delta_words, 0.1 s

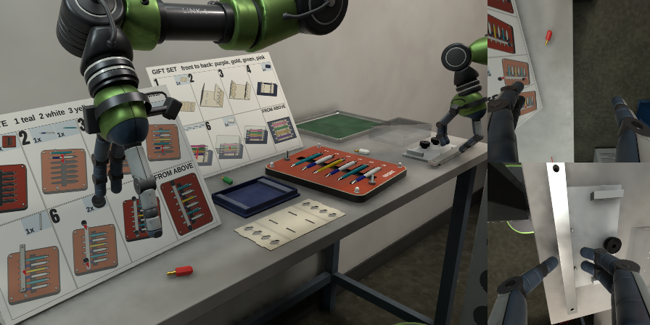R 580 413 1265, -14 98 13, -69 -19 70, 33, tips 0 -25 144, 12 25 146, -12 25 146. L -150 261 563, 0 100 0, 58 0 -82, 126, tips 0 75 145, 12 -74 147, -12 -74 147. Base. Camera 449, 0 34 94, 100 1 0

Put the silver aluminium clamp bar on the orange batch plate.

R right 1 down 3 tipright 1 close 1t500499501i500501501m500501501 L tipaway 0 B500500500
